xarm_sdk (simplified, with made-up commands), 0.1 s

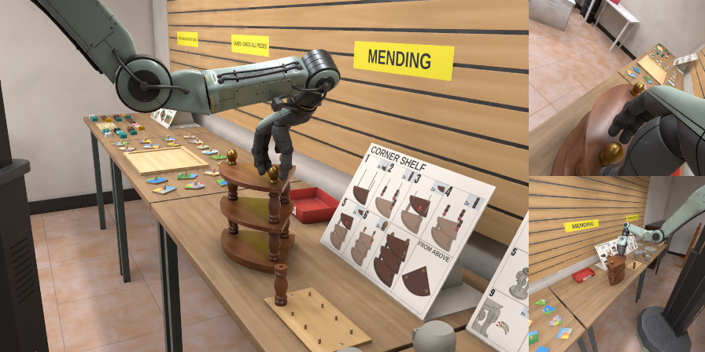R 373 -437 250, 0 0 -100, 71 71 0, 45, tips 20 24 148, 31 88 150, 8 88 149, -13 48 79. Base. Camera -750 -599 576, 95 16 -29, 16 -99 0
arm.set_servo_cartesian([373.3, -437.3, 249.9, 179.9, 0.2, 135.1])
arm.set_gripper_position(333)
arm.move_thumb(19.7, 23.6, 148.2)
arm.move_index(31.1, 87.6, 150.3)
arm.move_middle(7.8, 88.2, 149.3)
arm.move_ring(-13.3, 48.3, 79.2)
base.move(0.0, 0.0, 0.0)

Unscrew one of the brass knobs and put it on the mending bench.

arm.set_servo_cartesian([374.1, -437.1, 249.7, 179.9, 0.2, 129.0])
arm.move_thumb(19.8, 23.7, 148.2)
arm.move_index(31.0, 88.0, 149.8)
arm.move_middle(7.8, 88.3, 149.3)
arm.move_ring(-13.3, 48.6, 79.6)
